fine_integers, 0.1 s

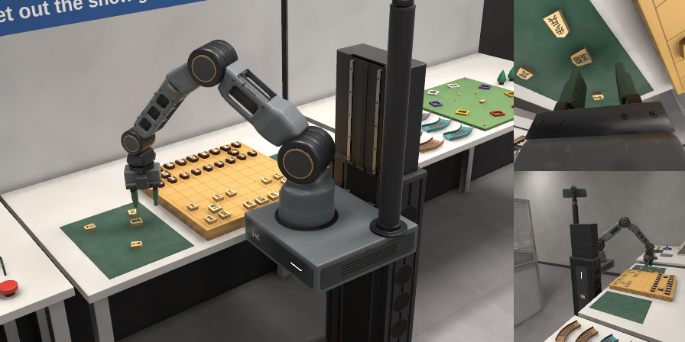R 314 -412 76, -1 1 -100, -89 46 1, 45. Base. Camera 946 1176 968, -48 -76 -44, -84 55 -3
31407,-41225,7622,16261,-26855,-123,4526,0,0,0

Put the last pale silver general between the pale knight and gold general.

33990,-42634,5213,18553,-25354,67,4526,1,-3,0
